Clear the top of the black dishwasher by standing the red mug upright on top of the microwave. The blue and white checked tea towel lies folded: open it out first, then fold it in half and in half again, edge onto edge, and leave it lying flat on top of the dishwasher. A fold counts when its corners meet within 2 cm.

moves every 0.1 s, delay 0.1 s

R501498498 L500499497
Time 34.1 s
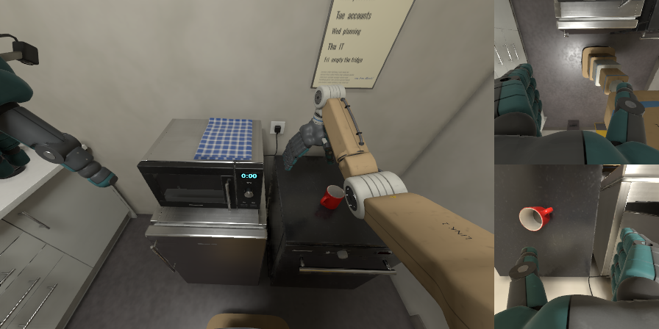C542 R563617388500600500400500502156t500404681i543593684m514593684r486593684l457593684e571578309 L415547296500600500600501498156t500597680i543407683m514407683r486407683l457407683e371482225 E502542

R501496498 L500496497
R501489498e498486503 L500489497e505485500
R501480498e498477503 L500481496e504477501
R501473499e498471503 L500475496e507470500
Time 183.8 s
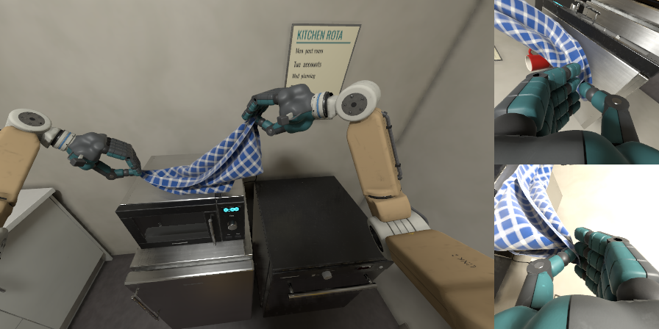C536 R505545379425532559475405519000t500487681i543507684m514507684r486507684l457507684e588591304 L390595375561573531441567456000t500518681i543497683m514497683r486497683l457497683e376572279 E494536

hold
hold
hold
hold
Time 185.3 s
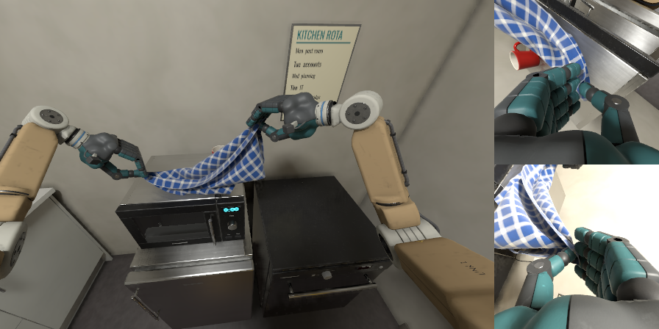C536 R509551379425532558475405519000t500487681i543507684m514507684r486507684l457507684e592593300 L392600379550582528436557448000t500518681i543497683m514497683r486497683l457497683e380573283 E494536

R512516497500499500500 L508512508496497509500
R512516497 L509512508496496508500
R513517498500499500500 L509512508496496508500
R513516498 L509512508496497509500
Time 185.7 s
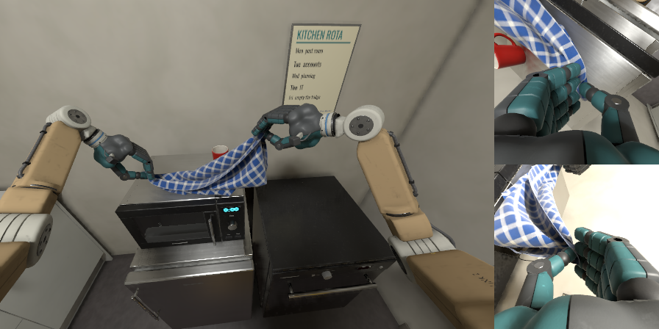C536 R513558379424532557474405519000t500487681i543507684m514507684r486507684l457507684e597596294 L395606383539589524433545442000t500518681i543497683m514497683r486497683l457497683e387574288 E494536

R513515498500499501500 L509511508496497509500
R512515498 L508511507496497509500
R510513498500499500500 L507510506496497508500
R509511498 L506509505496496508500
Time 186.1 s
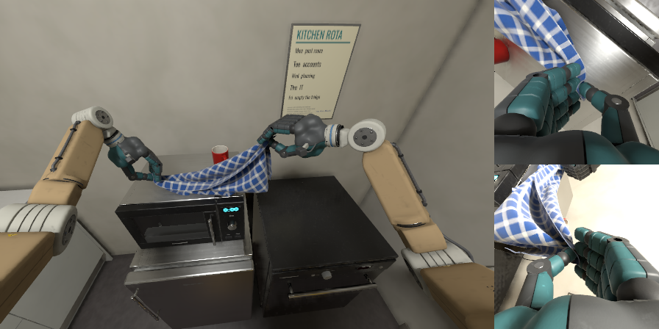C536 R518566379423531556475405519000t500487681i543507684m514507684r486507684l457507684e602599288 L398612387526595519430532436000t500518681i543497683m514497683r486497683l457497683e394574294 E494536

R507509498500499500500 L505507504496496508500
R506507498 L505505503496497508500
R503503498 Lt500476489
L502499498499499502500
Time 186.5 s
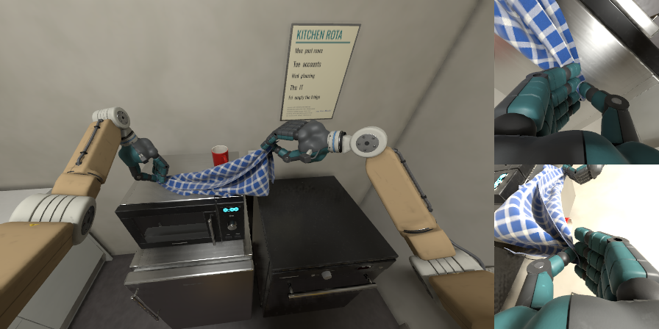C536 R520570378423532555475405519000t500487681i543507684m514507684r486507684l457507684e604599284 L399616389515598514430521431000t500517681i543497683m514497683r486497683l457497683e402572299 E494536

L499498497
hold
hold
L500498498
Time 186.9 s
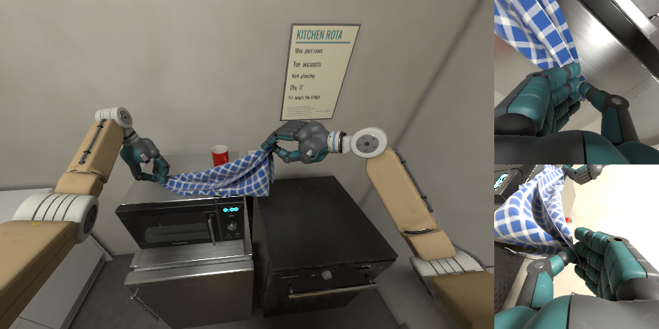C536 R520570378423532555474405519000t500487681i543507684m514507684r486507684l457507684e604600284 L399616389514598513430520431000t500517681i543497683m514497683r486497683l457497683e403572300 E494536

hold
R499498498
hold
hold
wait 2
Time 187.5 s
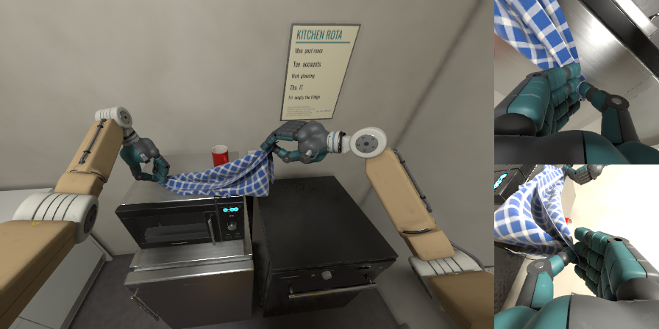C536 R520570378423532555474405519000t500487681i543507684m514507684r486507684l457507684e604600284 L399616389514598513430520431000t500517681i543497683m514497683r486497683l457497683e403572300 E494536

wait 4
L505488497503497498500
L510476497505495496500
L513469496505494495500
L515468496505493495500
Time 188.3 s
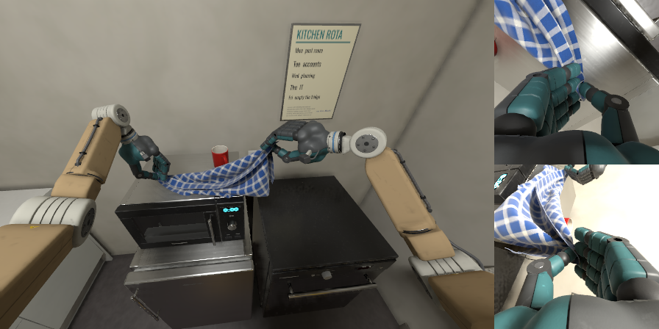C536 R520570378423532555474405519000t500487681i543507684m514507684r486507684l457507684e604600284 L401611389516597518434524429000t500517681i543497683m514497683r486497683l457497683e401573298 E494536

R501498499 L517473497505493495500
L520481498505493495500
L528490499503491497500
L537496499501489499500
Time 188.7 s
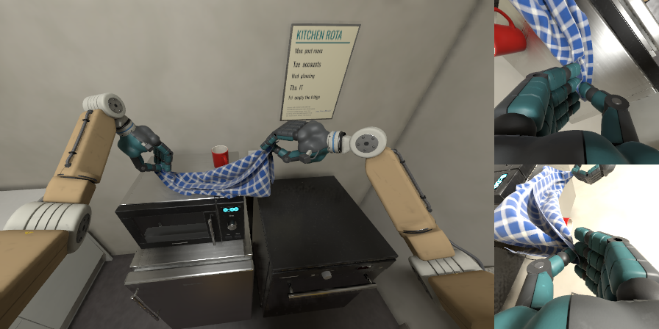C536 R520570378423532555474405519000t500487681i543507684m514507684r486507684l457507684e604600285 L408600389520594527443534425000t500517681i543497683m514497683r486497683l457497683e399576296 E494536

L547498500500487499500
L551498500500487499500
L544498500500487500500
L534499499499487500500
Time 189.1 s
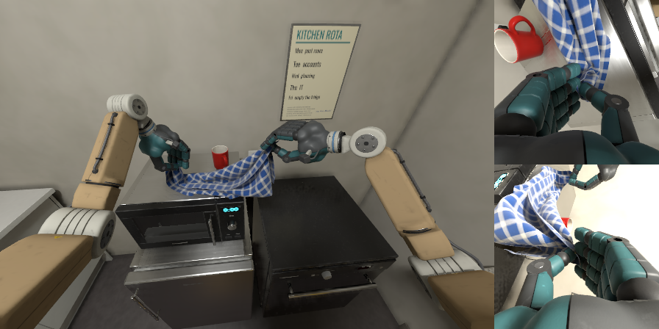C536 R520570379423532555474405519000t500487681i543507684m514507684r486507684l457507684e604600284 L427600390516593532459536416000t500517681i543497683m514497683r486497683l457497683e411582298 E494536

L520503498498490500500
R498498498 L510508498496494501500
L504517499495496501500
L504522499496496501500
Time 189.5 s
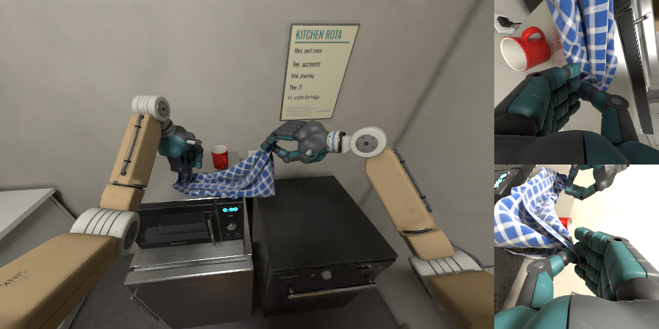C536 R520570378423532555475405519000t500487681i543507684m514507684r486507684l457507684e603600284 L436602390510595531471532410000t500517681i543497683m514497683r486497683l457497683e421584300 E494536

L504526498496495501500
L504525498496495501500
L503522498496495501500
L502517498496495501500
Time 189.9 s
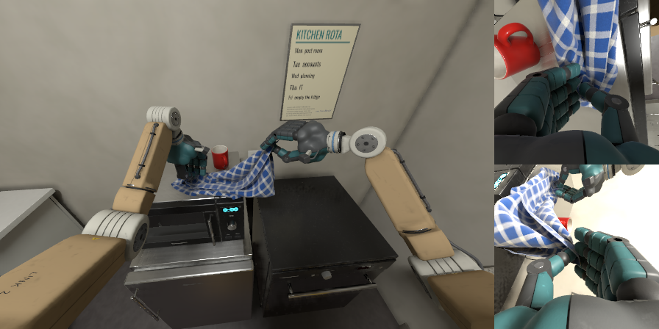C536 R520570378423532555474405519000t500487681i543507684m514507684r486507684l457507684e603600284 L439613390506597525477525406000t500517681i543497683m514497683r486497683l457497683e426586299 E494536

L500509499
hold
hold
hold
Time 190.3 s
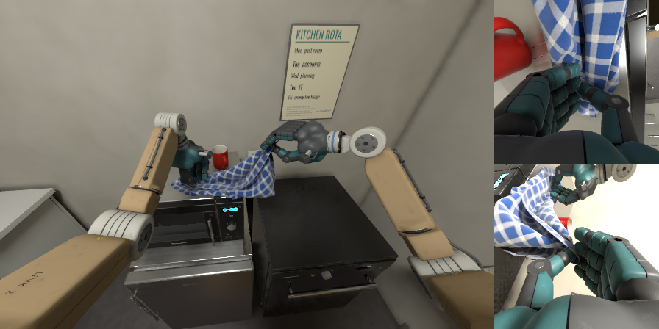C536 R520570378423532555475405519000t500487680i543507684m514507684r486507684l457507684e603600284 L439618390504598521481522404000t500517680i543497683m514497683r486497683l457497683e428586300 E494536

hold
hold
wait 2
L498499503497500501500
L498499507494500501500
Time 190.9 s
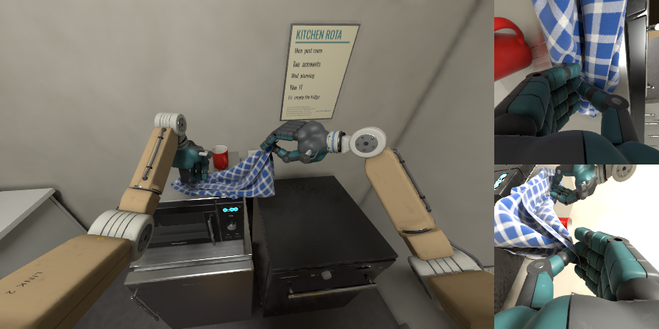C536 R520570378423532555475405519000t500487680i543507684m514507684r486507684l457507684e603600284 L439618390504598521481522404000t500517680i543497683m514497683r486497683l457497683e428586300 E494536

L498498509493500501500
L498498507494499501500
L499499503497499501500
L499501499
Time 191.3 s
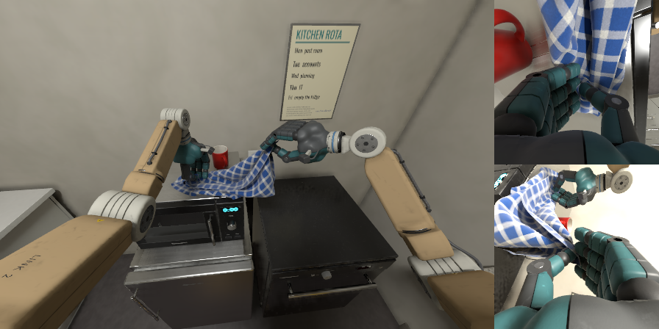C536 R520570378423532555475405519000t500487680i543507684m514507684r486507684l457507684e603600284 L439618394503599511481512402000t500517680i543497683m514497683r486497683l457497683e430575306 E494536

L499504497
L498506498
L499506498
L499505498
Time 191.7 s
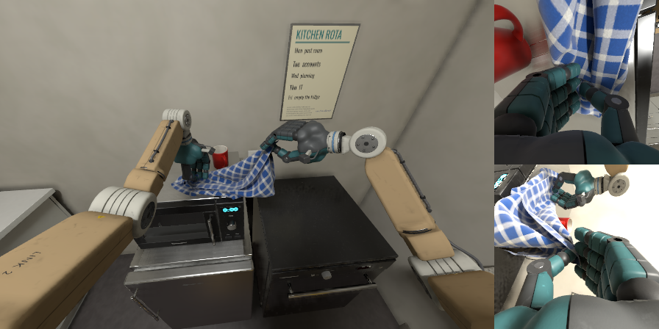C536 R520570378423532555475405519000t500487681i543507684m514507684r486507684l457507684e603600284 L439620395502599511481511402000t500517680i543497683m514497683r486497683l457497683e431574306 E494536

hold
L499504498
hold
hold
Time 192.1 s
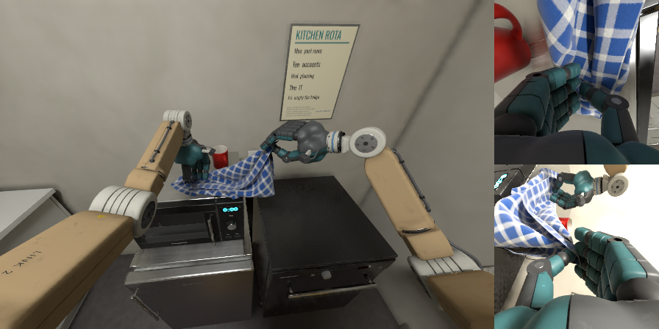C536 R520570379423531555475405519000t500487680i543507684m514507684r486507684l457507684e603600285 L439621396502599511481511402000t500517680i543497683m514497683r486497683l457497683e431574307 E494536

hold
L499504497
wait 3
L499505497
L499508497
L499510497
L499511497
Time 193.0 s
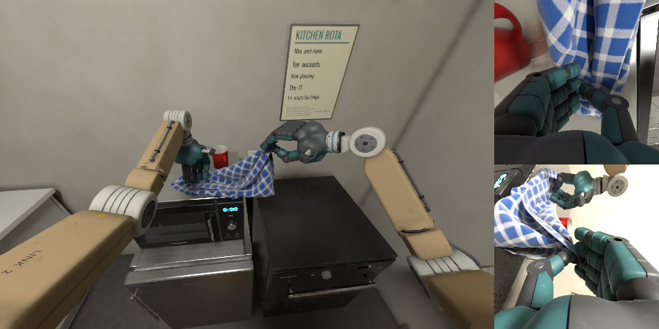C536 R520570379423531555475405518000t500487680i543507684m514507684r486507684l457507684e603600285 L439621396502599511481511402000t500517680i543497683m514497683r486497683l457497683e431574307 E494536

hold
hold
hold
hold
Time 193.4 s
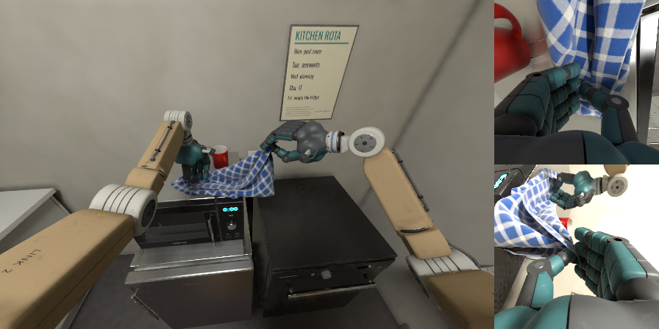C536 R520570379423531555475405519000t500487680i543507684m514507684r486507684l457507684e602600286 L438621396502599511481511402000t500516680i543497683m514497683r486496683l457497683e431573308 E494536

hold
R504498499
R510498500t500519492i500492497m500492497r500492497l500492497
R515499501t500514494i500494498m500494498r500494498l500494498
R516499501t500512495i500495498m500495498r500495498l500495498
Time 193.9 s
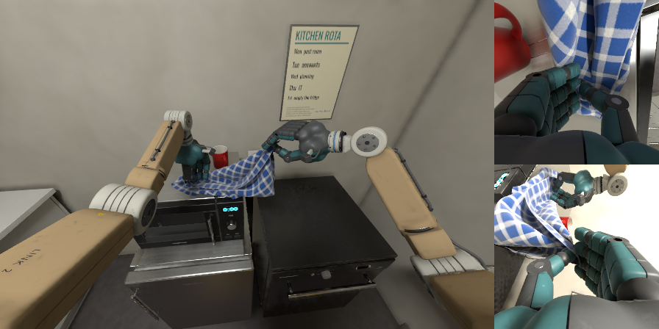C536 R522570380423531555475405518000t500487681i543507684m514507684r486507684l457507684e605599285 L439621396502599511481511402000t500516680i543497683m514497683r486496683l457497683e431573308 E494536

R516498501t500510496i500496498m500496498r500496498l500496498
R515498500t500509497
R513499500t500507498i500497499m500497499r500497499l500497499
R509499500
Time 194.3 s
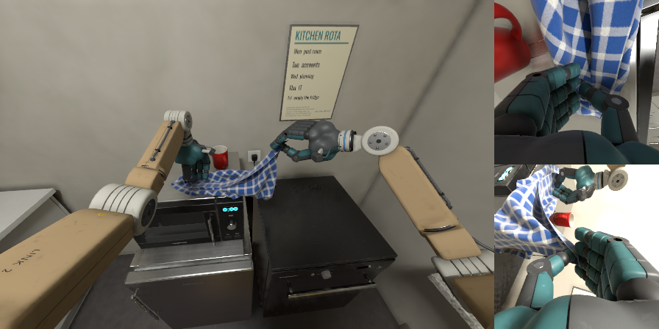C536 R529570380422532555475405519000t500487681i543507684m514507684r486507684l457507684e612594283 L438621396501599511481511402000t500516680i543497683m514497683r486496683l457497683e431573308 E494536

R504498500t500506498i500497499m500497499r500497499l500497499
Ri500497499m500497499l500497499
R499498499r500497499
Rt500505498
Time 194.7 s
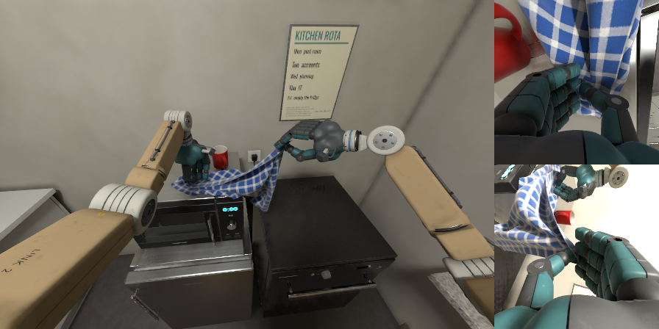C536 R532570381423532555475405519000t500487681i543507684m514507684r486507684l457507684e614593281 L438621396501599511481511402000t500516680i543497683m514497683r486496683l457497683e431573308 E494536

hold
hold
Ri500498499m500498499l500498499
hold
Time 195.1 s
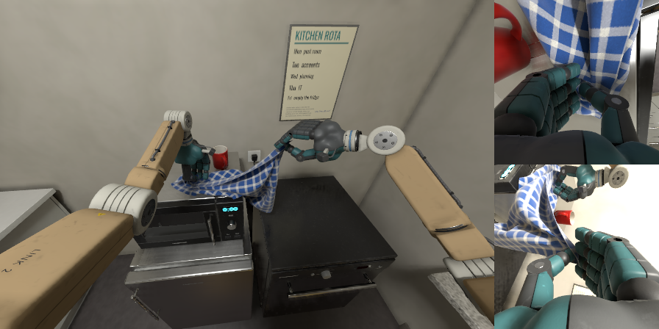C536 R532570381423531555475405519000t500487681i543507684m514507684r486507684l457507684e614592281 L438621396501599511481511402000t500516680i543497683m514497683r486496683l457497683e431573308 E494536

Rr500498499
hold
hold
hold
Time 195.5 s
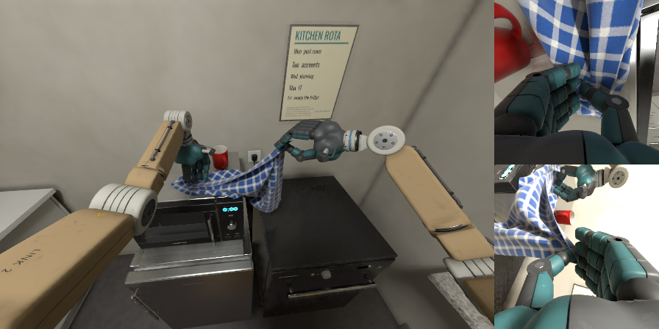C536 R532570381423531555475405519000t500487681i543508684m514508684r486508684l457508684e614592281 L438621396501599511481511402000t500516680i543497683m514497683r486496683l457497683e431573308 E494536

hold
hold
hold
hold
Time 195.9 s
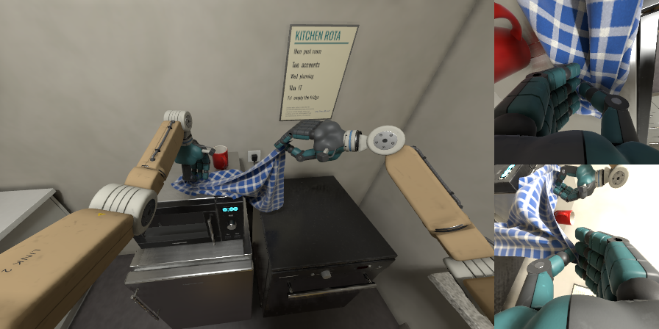C536 R532570381423531555475405519000t500487681i543508684m514508684r486508684l457508684e614592281 L438621396501599511481511402000t500516680i543497683m514496683r486496683l457497683e431573308 E494536

hold
hold
hold
hold
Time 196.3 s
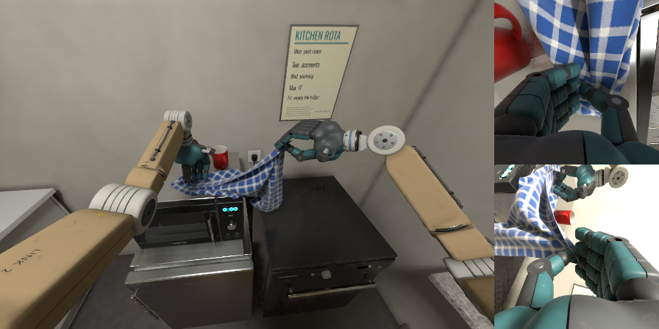C536 R532570381423531555475405519000t500487681i543508684m514508684r486508684l457508684e614592281 L438621396501599511481511402000t500516680i543497683m514497683r486496683l457497683e431573308 E494536

hold
hold
hold
hold
hold
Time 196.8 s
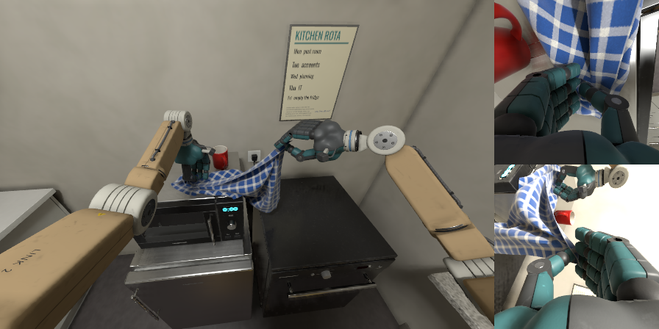C536 R532570381423531555475405519000t500487681i543508684m514508684r486508684l457508684e614592281 L438621396501599511481511402000t500516680i543497683m514497683r486496683l457497683e431573308 E494536

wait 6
E499500
E484502
E456506
E426510
E410512
E416511
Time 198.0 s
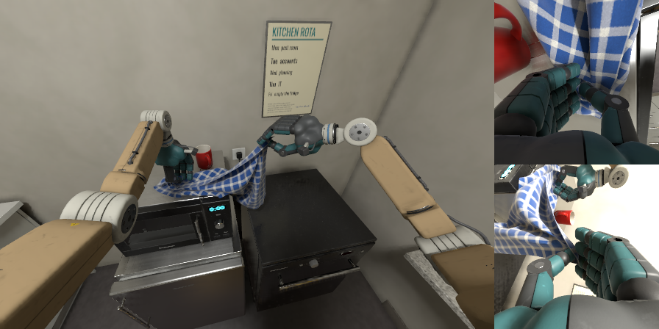C537 R509569384415531543472405515000t500487681i543508684m514508684r486508684l457508684e605592298 L415620386500599511496511401000t500516680i543497683m514496683r486496683l457497683e420572298 E486537

E442508
hold
hold
hold
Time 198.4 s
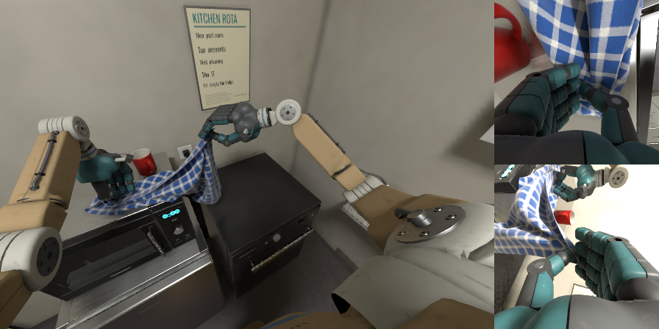C539 R464569381407531517469405506000t500487681i543508684m514508684r486508684l457508684e581591326 L372619356497599510524511404000t500516680i543497683m514497683r486496683l457497683e403572273 E469539

hold
hold
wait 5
R506499503500501499500t500506498i500497499m500497499r500497499l500497499 L504495495506504499500
R514499508500502498500t500513494i500494497m500494497r500494497l500494497 L508479492512507499500
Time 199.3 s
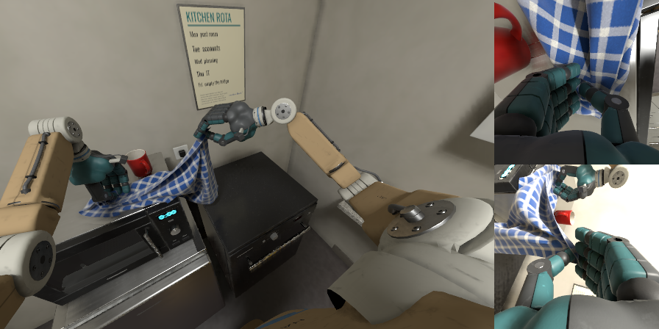C539 R462569381406531516469405506000t500487681i543508684m514508684r486508684l457508684e579591327 L371619354497599510526511404000t500516680i543497683m514497683r486496683l457497683e402572271 E469539

R522498512500502498500t500520491i500491496m500491496r500491496l500491496 L511462489515508500500
R529497512500502498500t500523488i500489495m500489495r500489495l500490495 L514452488515508500500
R533497515500502498500 L515453489514509500500
R533499519500503498500 L515457491513509499500
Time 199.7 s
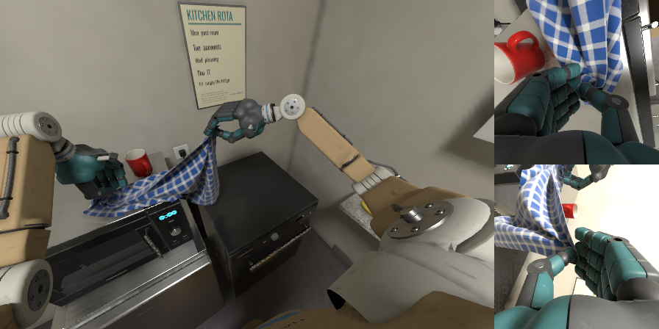C540 R471569385408534518466406507000t500487681i543507684m514507684r486507684l457507684e590583326 L376606351499596529515529406000t500516680i543497683m514497683r486496683l457497683e401583261 E469539

R532500522500504497500 L516463495512507497500
R532500522499506497500 L518467498510505495500
R535500523499507497500 L523469499508504495500
R539501524499507497500 L528468500508504495500
